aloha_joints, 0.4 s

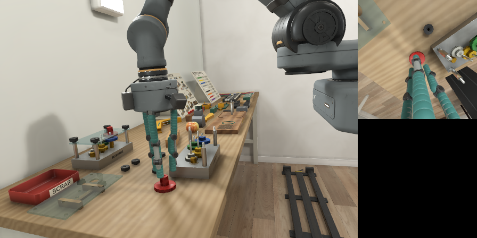R joints -31 14 33 122 -7 30 1, 496 172 852, 0 0 -100, 14 -99 0, 32. Torso joints 742. Base. Camera 268 638 1062, 35 -92 -19, -94 -34 -8
[-0.535, 0.239, 0.570, 2.129, -0.130, 0.516, 0.023, 0.25, 0.742, 0.000, 0.000, 0.000]

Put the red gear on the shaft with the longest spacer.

[-0.540, 0.247, 0.642, 2.135, -0.104, 0.422, 0.044, 0.25, 0.743, 0.000, 0.000, 0.000]
